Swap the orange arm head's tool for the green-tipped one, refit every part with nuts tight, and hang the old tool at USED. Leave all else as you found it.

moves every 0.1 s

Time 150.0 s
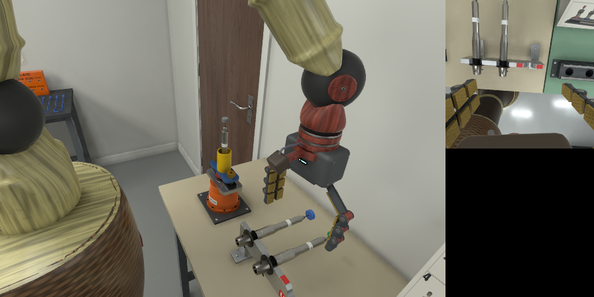C531 R538594338500600500554500416132e464450340

R498498500500500500460
R497496503500500499460
R495492507501500499460
R491485516502501498500
R487477524502501496460
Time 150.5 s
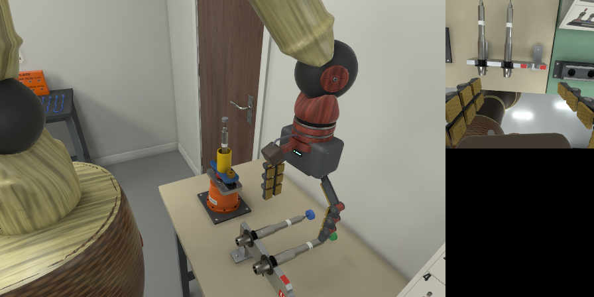C531 R537590342503600502553500415118e461448341

R484469532503501495460
R481464538504501494460
R480462540505501494465
R480462541505501494500
R481462541505501494500
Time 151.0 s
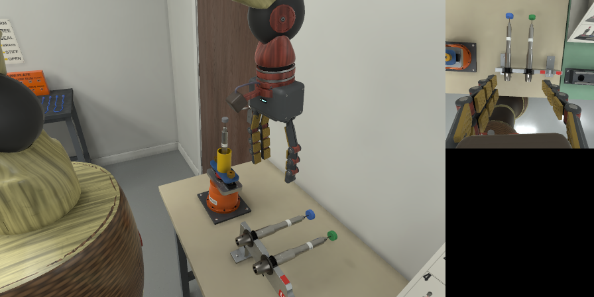C531 R527572362514599508552499414072e439439345

R481462541505502494500
R480461541505502494500
R480461541505501494500
R481461541505501494500
R481462540505501494500
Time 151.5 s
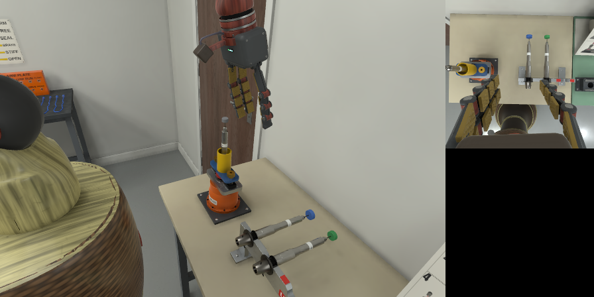C531 R518553384526596514549499413070e417434343

R482461540505501494500
R481461540504501494500
R481461541504501494500
R481461541505501494500
R481461540505501494500
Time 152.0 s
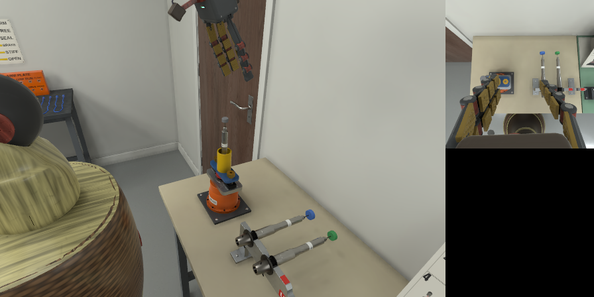C531 R508534405538591519547499412070e403433337

R482461540505501494500
R482461540505501494500
R481461540505501494500
R482463538504501494500
R484467533504500494500
